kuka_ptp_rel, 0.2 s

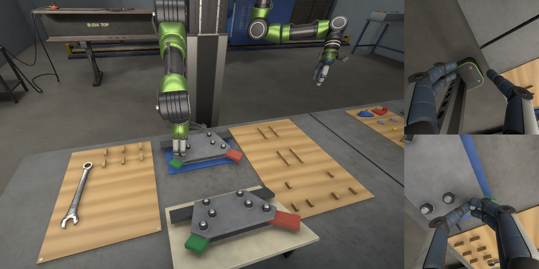R joints 9 35 34 7 -106 10, 562 -289 55, 3 -1 -100, 94 -34 3, 0, tips 0 -11 148, 12 5 143, -12 5 143. L joints 52 -6 108 40 -98 101, 348 452 164, -1 0 -100, 83 -56 0, 55, tips 0 37 146, 12 -35 146, -12 -36 146. Torso joints 843. Base. Camera 1049 -374 537, -73 24 -63, 28 96 4

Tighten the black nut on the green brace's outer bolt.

R: SET_thumb({thumb_x 0.0, thumb_y -4.7, thumb_z 0.0})
R: SET_index({index_x 0.0, index_y 2.2, index_z 4.1})
R: SET_middle({middle_x 0.0, middle_y 3.0, middle_z 3.4})
L: GRIP(55.5)
